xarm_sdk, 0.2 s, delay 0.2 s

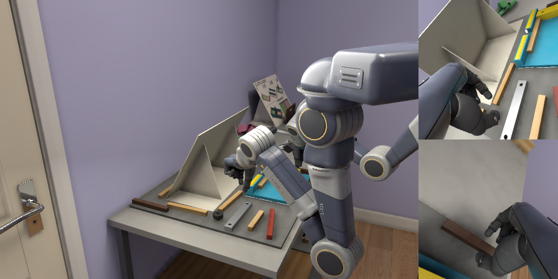R 619 -129 39, 0 0 -100, 64 -77 0, 17, tips 15 25 124, 15 69 125, 6 43 74, -10 40 66, -22 39 59. L 375 254 145, 18 -3 -98, -97 14 -18, 11, tips 15 -29 124, 15 -66 125, 6 -44 74, -10 -40 66, -21 -39 59. Base. Camera -435 667 596, 88 -34 -32, -37 -93 -4
right.set_servo_cartesian([618.6, -128.6, 39.1, 180.0, 0.1, 39.7])
right.set_gripper_position(148)
right.move_thumb(14.9, 24.6, 124.0)
right.move_index(15.4, 69.3, 125.2)
right.move_middle(6.2, 43.4, 74.2)
right.move_ring(-9.8, 40.1, 65.8)
right.move_little(-21.6, 39.3, 59.4)
left.set_servo_cartesian([374.5, 254.5, 144.8, -169.6, -0.1, -98.0])
left.set_gripper_position(99)
left.move_thumb(15.0, -28.5, 123.8)
left.move_index(15.0, -65.5, 125.1)
left.move_middle(5.8, -43.8, 74.4)
left.move_ring(-10.1, -39.9, 66.1)
left.move_little(-21.0, -39.0, 59.5)
base.move(0.0, 0.0, 0.0)

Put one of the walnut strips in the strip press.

right.set_servo_cartesian([618.7, -127.9, 24.6, 179.9, 0.0, 39.7])
right.set_gripper_position(146)
right.move_thumb(14.8, 24.5, 124.0)
right.move_index(14.5, 69.5, 125.6)
right.move_middle(6.1, 43.3, 74.2)
right.move_ring(-9.8, 40.1, 65.9)
right.move_little(-21.5, 39.3, 59.5)
left.set_servo_cartesian([374.4, 254.5, 144.8, -169.6, -0.1, -98.0])
left.move_thumb(14.9, -28.4, 123.8)
left.move_index(14.7, -65.4, 125.0)
left.move_middle(5.7, -43.7, 74.4)
left.move_ring(-10.1, -39.8, 66.1)
left.move_little(-20.8, -39.0, 59.5)
